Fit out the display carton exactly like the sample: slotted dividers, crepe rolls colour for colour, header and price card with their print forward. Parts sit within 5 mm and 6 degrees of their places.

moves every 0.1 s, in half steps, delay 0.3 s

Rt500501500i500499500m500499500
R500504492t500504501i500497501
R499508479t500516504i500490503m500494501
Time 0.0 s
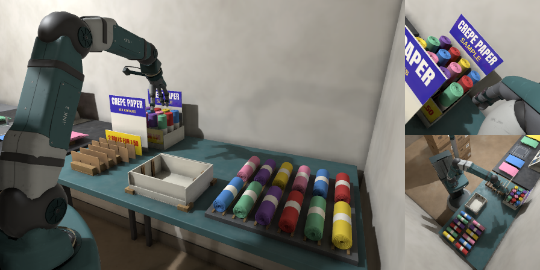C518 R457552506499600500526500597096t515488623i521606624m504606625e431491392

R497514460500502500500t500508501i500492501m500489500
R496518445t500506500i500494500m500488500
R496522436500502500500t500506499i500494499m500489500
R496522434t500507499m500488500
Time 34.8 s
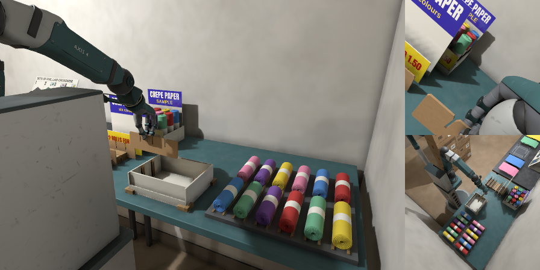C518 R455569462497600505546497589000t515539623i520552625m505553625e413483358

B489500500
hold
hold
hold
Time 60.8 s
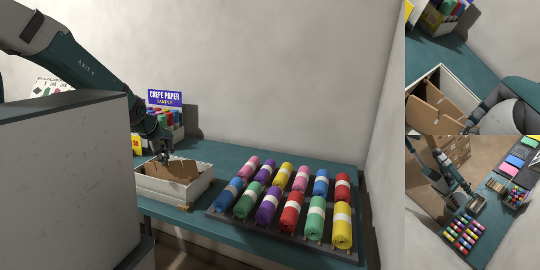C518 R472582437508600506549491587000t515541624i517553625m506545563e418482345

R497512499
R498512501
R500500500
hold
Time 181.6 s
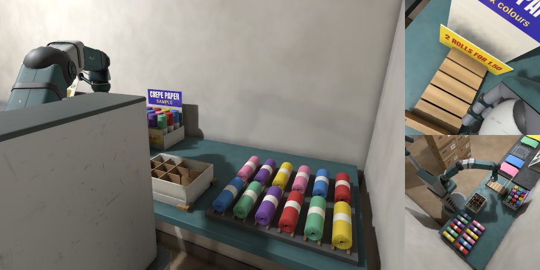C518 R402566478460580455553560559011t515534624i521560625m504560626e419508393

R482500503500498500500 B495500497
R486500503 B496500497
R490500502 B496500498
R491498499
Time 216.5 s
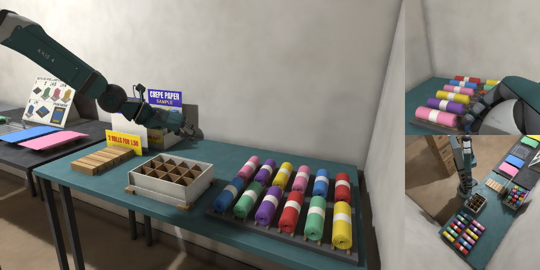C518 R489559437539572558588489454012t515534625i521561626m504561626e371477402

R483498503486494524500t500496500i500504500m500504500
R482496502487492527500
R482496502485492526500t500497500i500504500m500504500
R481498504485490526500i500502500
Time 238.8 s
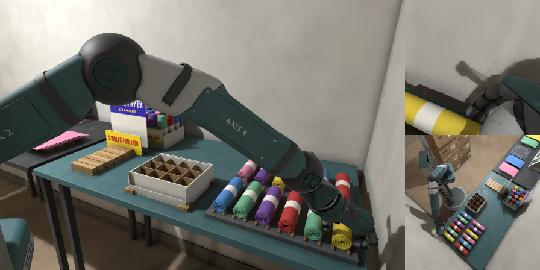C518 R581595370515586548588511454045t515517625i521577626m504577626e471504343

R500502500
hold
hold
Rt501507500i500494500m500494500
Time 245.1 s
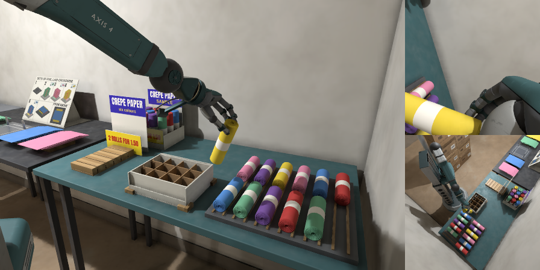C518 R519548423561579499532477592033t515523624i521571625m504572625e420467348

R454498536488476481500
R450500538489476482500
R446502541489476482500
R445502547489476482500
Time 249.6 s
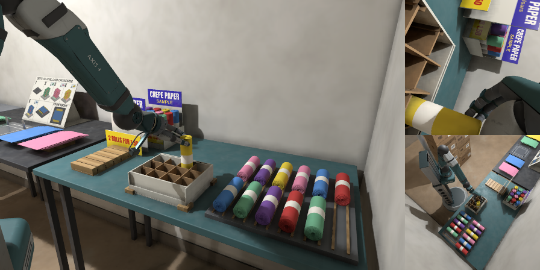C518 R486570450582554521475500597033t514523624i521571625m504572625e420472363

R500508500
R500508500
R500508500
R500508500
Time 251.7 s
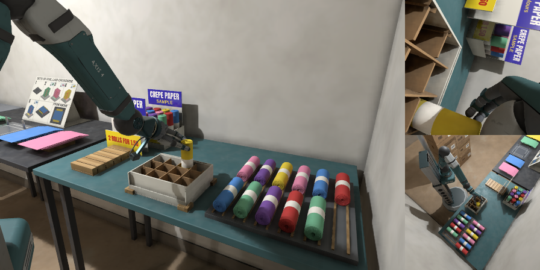C518 R486573450581554521475500597042t514519624i521575625m504576625e422473365

R500488500
R500480500
R500470500
R500464500
R500462500
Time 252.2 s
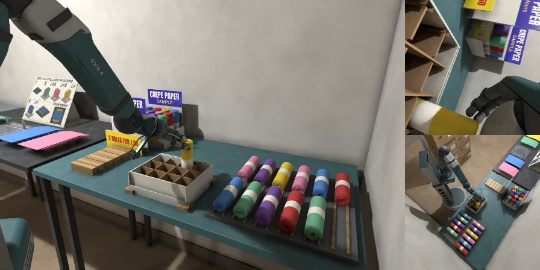C518 R486572450581554521475500597044t515517624i521576625m504577625e422473364

R500468500
hold
R500496500
hold
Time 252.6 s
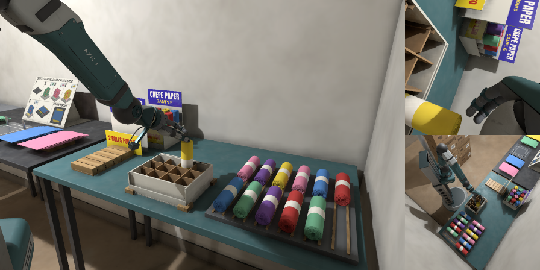C518 R486564450582554521475500597044t515517624i521576625m504577625e419470360

hold
R511500497504506505500
R523500492506510510500
R536500491509516517500
R542498487511520520500
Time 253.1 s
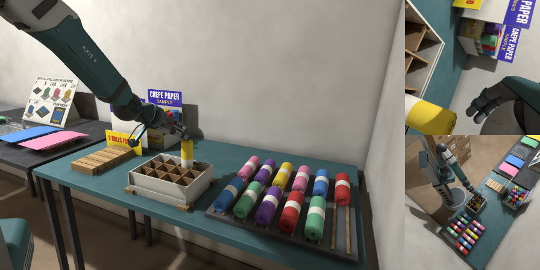C518 R486563450581554521475500597044t515517624i521576625m504577625e418470359

R547498486515522522500
R548500484516524521500
R548500484516524521500
R547498483516524521500i500501500
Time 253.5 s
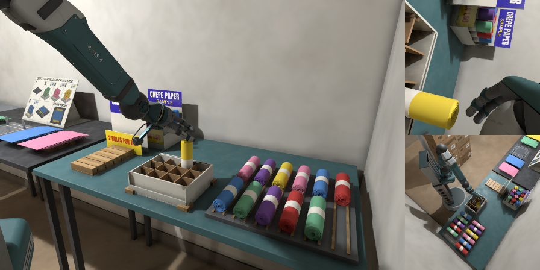C518 R493563448577562516486492599044t515517624i521576625m504577625e420470359

R548498484516522521500
R550500483516524521500
R550498483516524521500
R548496482517522519500
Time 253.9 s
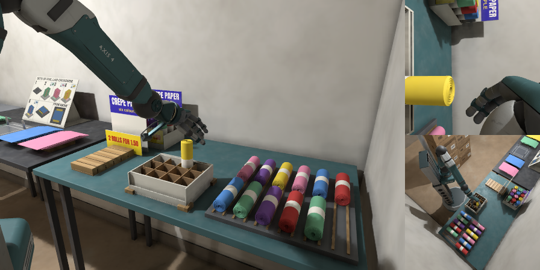C518 R502564445569572511505480598044t515517624i521576625m504577625e424471360

R548496482517522519500
R550498483517522519500
R550500483518524517500
R550500483518524517500
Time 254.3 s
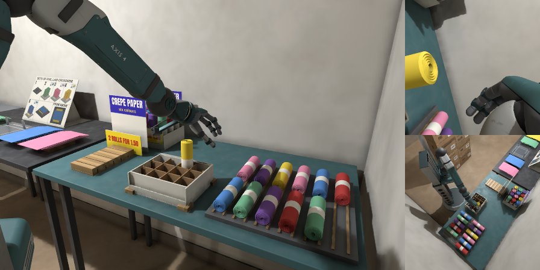C518 R512564441559580509525471592045t515517624i521577625m504577625e428473360

R550500483518524517500
R551500484518524517500
R551502481518524517500
R551504481519524516500m500501500
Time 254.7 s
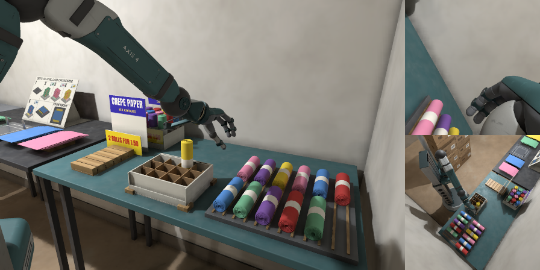C518 R521564438549587510545465582045t515517624i521577625m504577625e432475360

R553504480520524517500
R552504482520524517500
R553502480519524516500
R552504479519522516500
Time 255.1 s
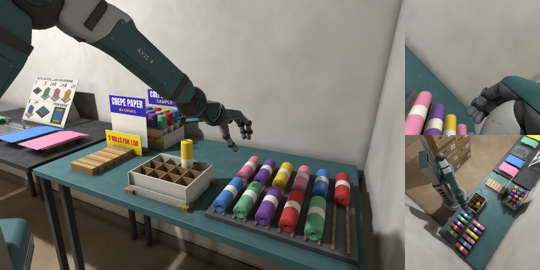C518 R532564435540591515562462568045t515517624i521577625m504577625e437478360

R553506477520524514500
R554508478521524515500
R556506479521524515500
R558506480520524514500
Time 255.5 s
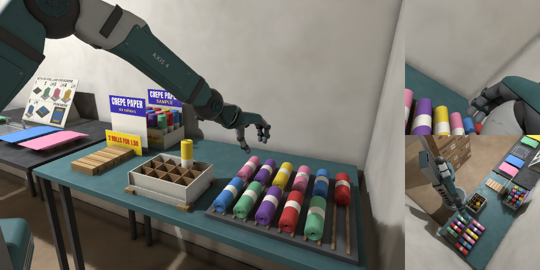C518 R542565431531592522577462550045t515517624i521577625m504577625e443481360

R559510479520524514500
R556514479522524513500
R555514477522524513500
R555512477521524512500
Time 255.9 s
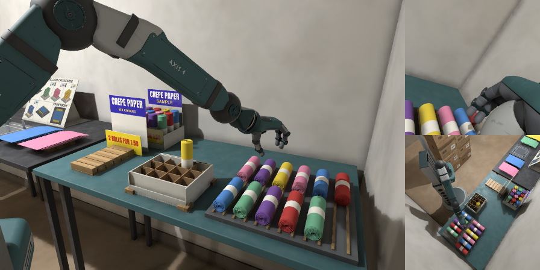C518 R553567428525592531589465530045t515517624i521577625m504577625e450486360

R556514475521524512500
R556516475522524513500
R556516475522524513500
R559516474521524512500
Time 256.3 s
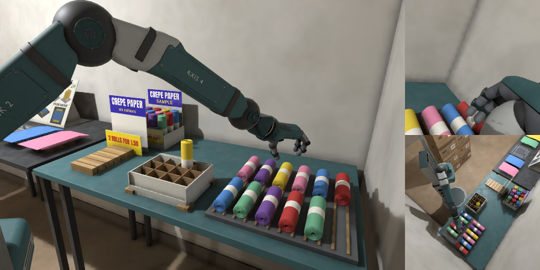C518 R565569424522588541595472509045t515517624i521577625m504577625e457492360

R559516474522524510500
R561518475523524511500
R559516479523524511500
R558514476522524510500
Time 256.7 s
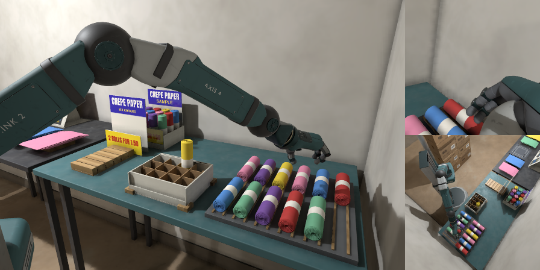C518 R577572419522583551598481489045t515517624i521577625m504577625e464500360

R558514476522524510500
R558520476523524511500
R555536477523522509500
R550548478519520507500
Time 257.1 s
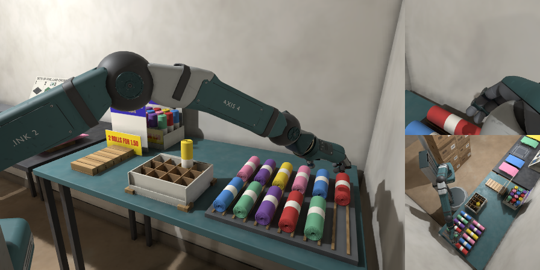C518 R589576415524576560595493470045t515517624i521577625m504577625e471511359

R530550488511512504500
R510544494
R501524498
R499508497
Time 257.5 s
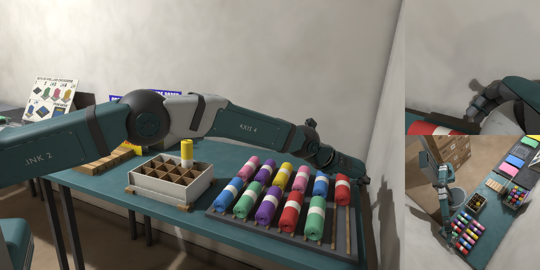C518 R601582411529568568589506455045t515517624i521577625m504577625e477528358

hold
hold
R500500500
R502504501
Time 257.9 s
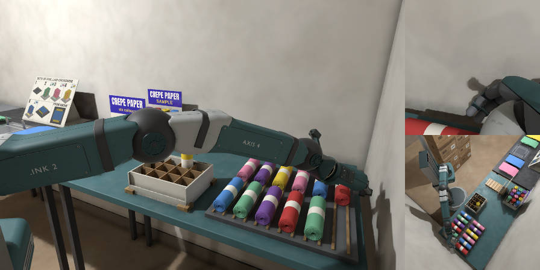C518 R602588411530567568588508454045t515517624i521577625m504577625e478533358

R503508502
R503510502
R503512502
R502512501
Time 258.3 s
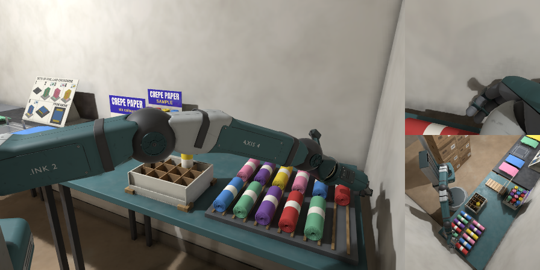C518 R602588411530567568588508454045t515517624i521577625m504577625e479533358

R502510501
R500512500
R500512500
R500512500
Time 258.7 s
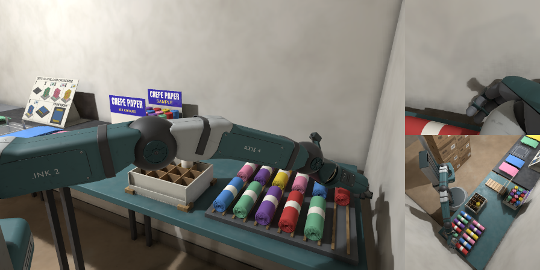C518 R603591411530567568588508454045t515517624i521577625m504577625e479537358

R500512500
R500512500
R500512500
R498512499
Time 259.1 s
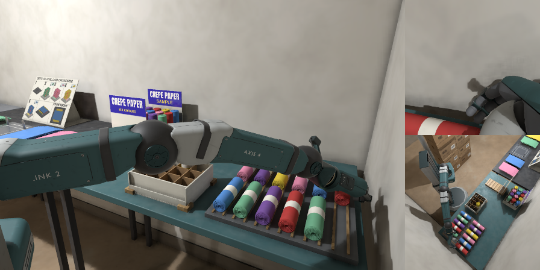C518 R603593411530567568588508454045t515517624i521577625m504577625e479539358

R498512499
R500512500
R500510500
R500506500
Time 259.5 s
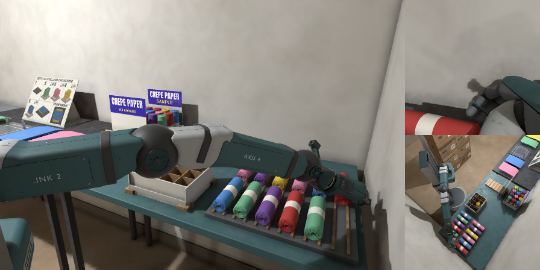C518 R603596411530567568588508454045t515517624i521577625m504577625e479541359

hold
hold
Rt500501500i500499500m500499500
Rt500505500i500496500m500495500
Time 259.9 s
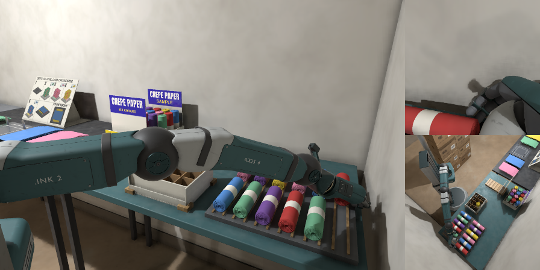C518 R603598411530567568588508454045t515517624i521577625m504577625e480542359

hold
Rt500505500i500496500m500495500
Rt500499500i500496500m500495500
Ri500496500
Rt500501500i500501500m500499500
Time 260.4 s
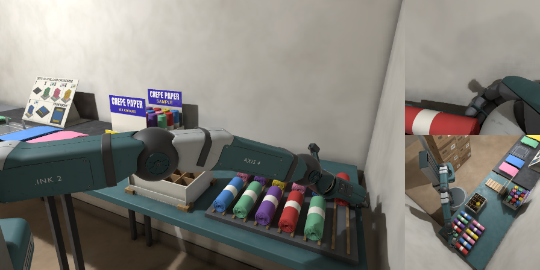C518 R603598411530567568588508454038t515520624i521574625m504573625e480542359

Rt501511498i500497499m500499499
Rt501518497i499493499m500497499
Rt501520496i499489498m500494498
Rt501518496
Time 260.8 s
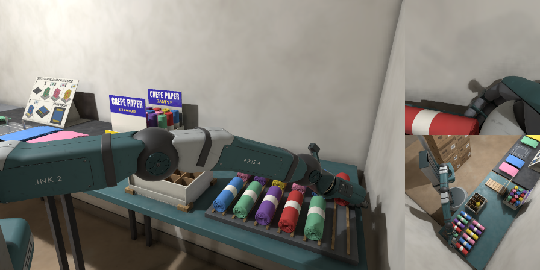C518 R603598411530567568588508454037t515519625i521571625m504571626e480542359

Rt501518495i500488497m501492497
hold
Rm501492498
hold
hold
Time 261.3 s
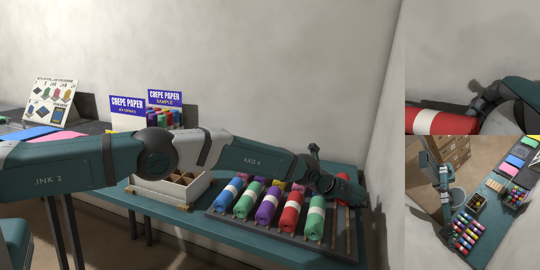C518 R603598411530567568588508454033t515523624i521571625m504571625e480542359

R500496500
R500490500
R500482500
R498474499
R497470501
R497470501
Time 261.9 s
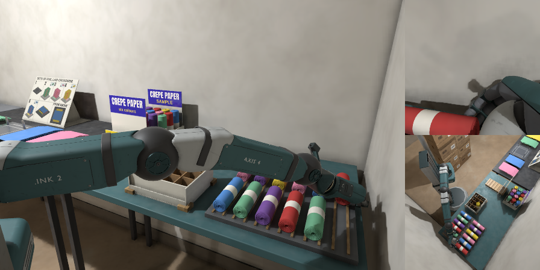C518 R603597411530567568588508454033t515523624i522570625m504571626e480542358

R500470500
R503470499
R503476499
hold
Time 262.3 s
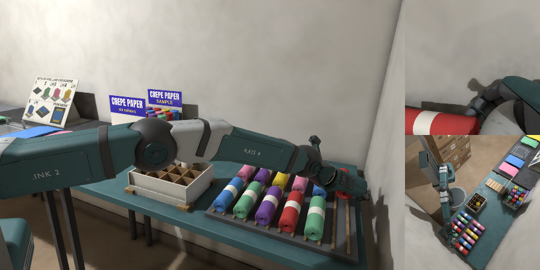C518 R603592411530567568588508454033t515523624i522570625m504571626e479537358

hold
R497498501
R488486505497496498500
R474468508490490497500
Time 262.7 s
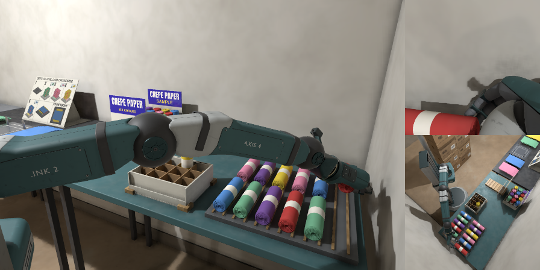C518 R603587411530567568588508454033t515523624i522570625m504571626e479535358

R458448513484484495500
R445434514479480492500
R440430516477478491500
R440432516476478493500
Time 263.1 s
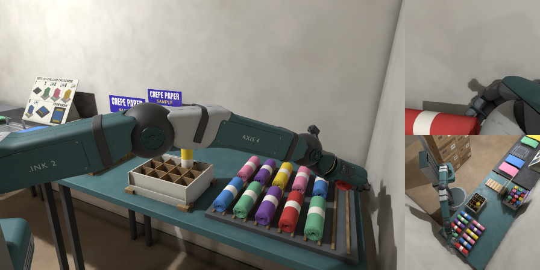C518 R601584412529569567590505456033t515523624i522570625m504571626e478529358

R440434516476478493500
R440438516476478493500
R442444517477476491500
R444452516477476491500
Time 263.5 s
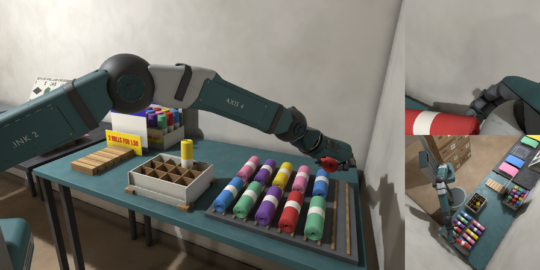C518 R589571414524577559595494470033t515523624i522570625m504571626e470509358

R447458515477478491500
R450462515477478491500
R450466515477478491500
R451470513477478491500
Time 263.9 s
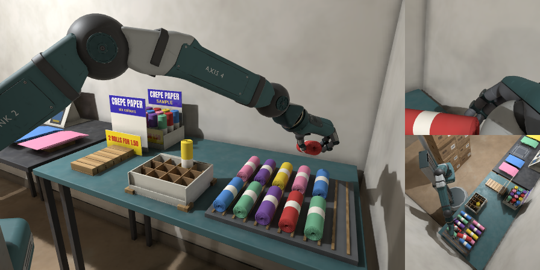C518 R577560416520585549598484488033t515523624i522570625m504571626e461495357

R451474513477478491500
R453476514477478491500
R455480513478478490500
R455482513478478490500
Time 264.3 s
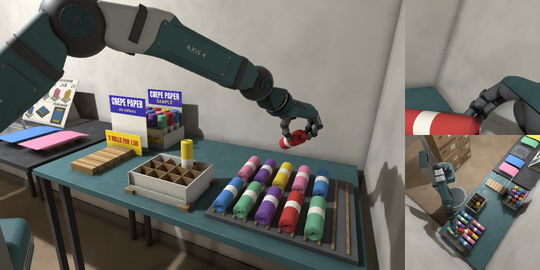C518 R566553418519591538597477507033t515523624i522570625m504571626e453487356

R454482512478476490500
R454484512478476490500
R456486512480478491500
R458488513480478491500
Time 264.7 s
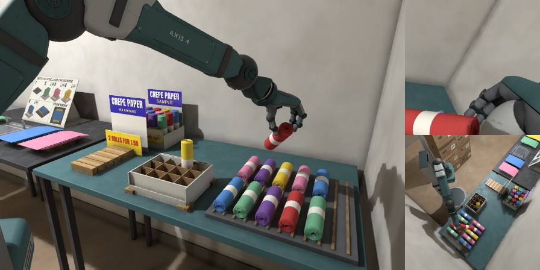C518 R557548420521594527592472527033t515523624i522570625m504571626e446481356

R458488513480476491500
R456486512478476490500
R456486512481476489500
R456490512481476489500
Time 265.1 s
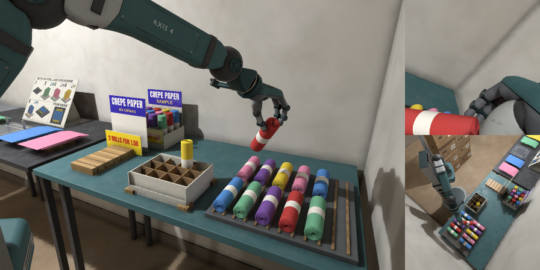C518 R548546422525596516584471547033t515523624i522570625m504571626e440477355

R456490512481476489500
R455490511481476489500
R453492510481476489500
R452492511482476487500
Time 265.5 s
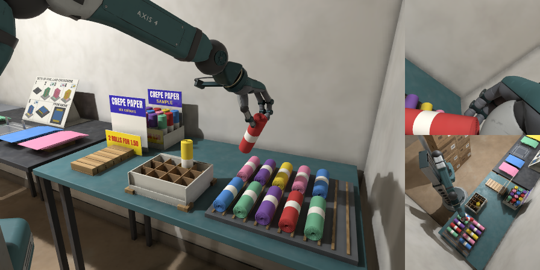C518 R539543423531595506572473564033t515523624i522570625m504571626e434473353

R449492512482476487500
R447494511482476487500
R446494513482476487500
R445494512484476488500
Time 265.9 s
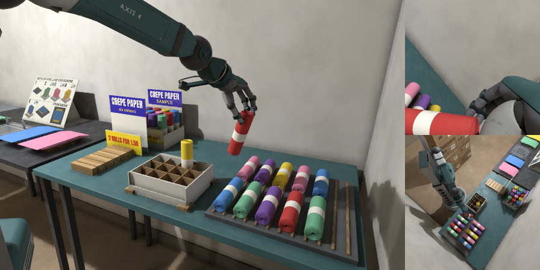C518 R530541425539592499556477579033t515523624i522570625m504571626e428470352

R442494512484476488500
R437494512484474488500
R431498515484474488500
R425502517485472489500
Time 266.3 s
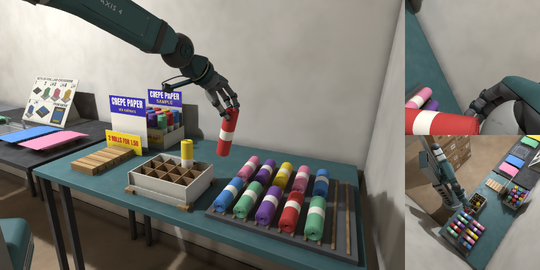C518 R519540427548587496539483590033t515523624i522570625m504571626e421467349

R424506516485472489500
R424514516488474488500
R437538512492478491500
R456560509494484494500
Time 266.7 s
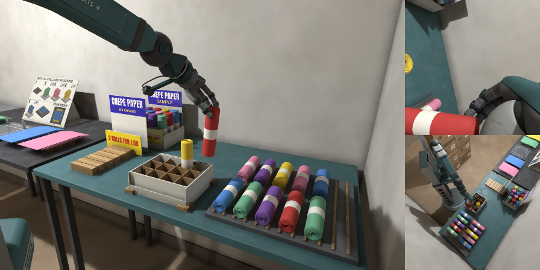C518 R506539430557582496520491598033t515523624i522570625m504571626e414465345

R477560508497492498500
R491544504
R497522501
hold
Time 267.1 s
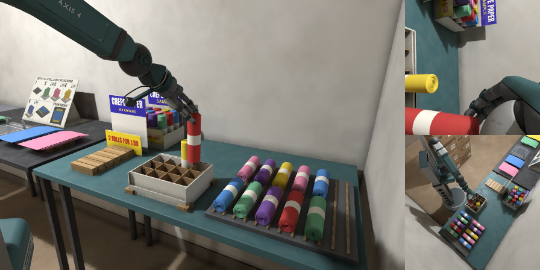C518 R493546432563577500503497600033t515523624i522570625m504571626e410464344

R499500502
hold
hold
R500504500498498499500
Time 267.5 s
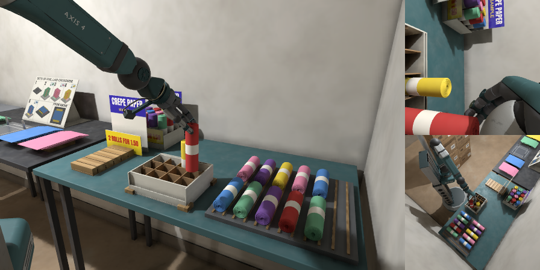C518 R492552433564577501502497600033t515523624i522570625m504571626e412465346

R500508500499498497500
R499512502499498497500
R499512502
R500510500
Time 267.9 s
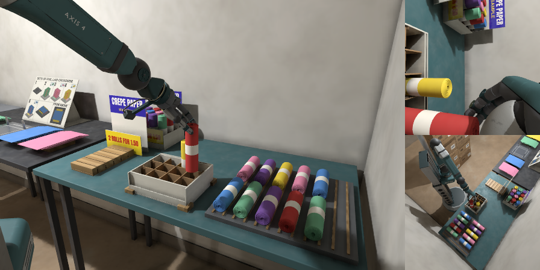C518 R492553433564577501502498600033t515523624i522570625m504571626e412465346

R500510500
R500512500
R500514500
R500512500
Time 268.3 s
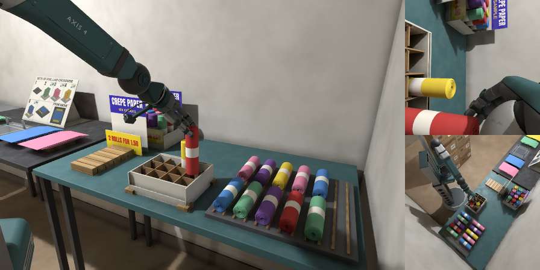C518 R492555433565576501501498600033t515523624i522570625m504571626e413465347

R498512499
R498512499
R500512500
R500510500
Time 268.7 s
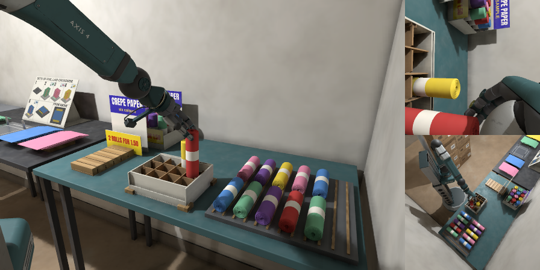C518 R492558433565576501501498600033t515523624i522570625m504571626e414466348

R500510500
R499510502
R499512502
R498512499
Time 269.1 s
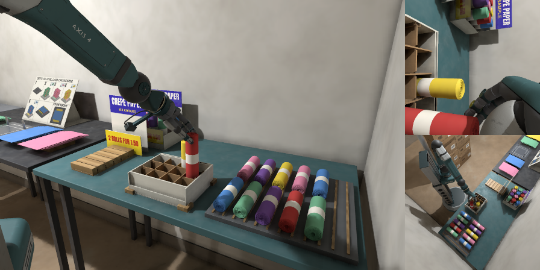C518 R492560433565576501501498600033t515523624i522570625m504571626e415466349

R498512499
R500512500
R500512500
R501512498
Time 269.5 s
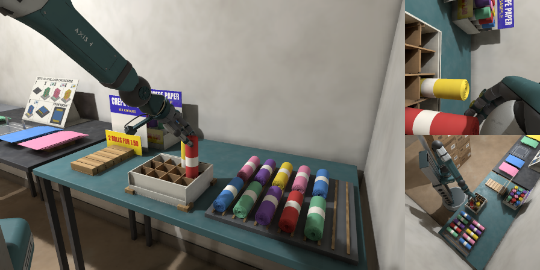C518 R492563433565576501501498600033t515523624i522570625m504571626e416466350

R500512500t502518496m500492497
R500512500
R500510500
R498510499
